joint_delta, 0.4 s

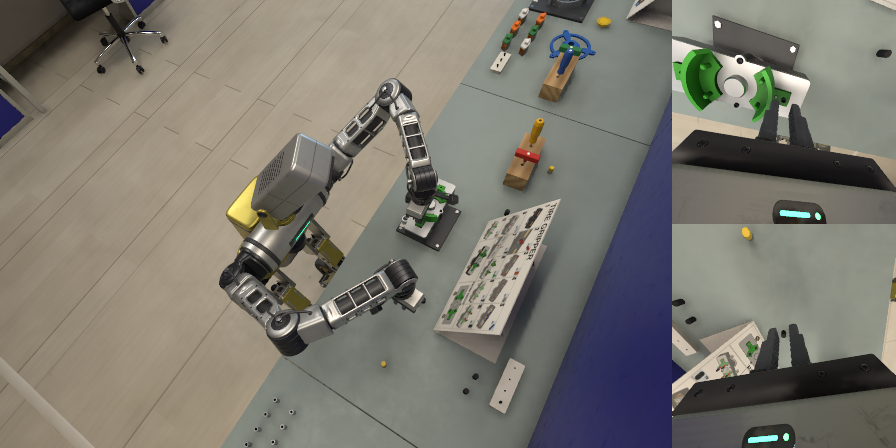R joints 120 14 -101 76 -61 94 156, 463 -31 177, 0 0 -100, -100 9 0, 16. L joints -32 130 48 113 -57 85 52, 375 240 155, 0 0 -100, 7 -100 0, 16. Torso joints 302. Base. Camera 636 -338 1316, -36 32 -88, 82 55 -13

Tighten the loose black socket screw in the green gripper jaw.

R500500500500500500500500 L553533425502534457973500 B500500500
